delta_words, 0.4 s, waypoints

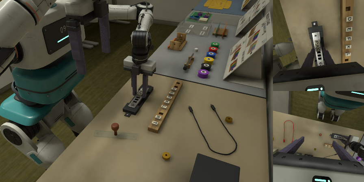R -120 284 571, 0 100 0, 35 0 94, 128. L 12 579 808, 0 100 0, 91 0 -42, 36. Base. Camera 613, 0 57 82, 100 0 0

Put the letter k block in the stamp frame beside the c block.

L right 4 up 32 near 3
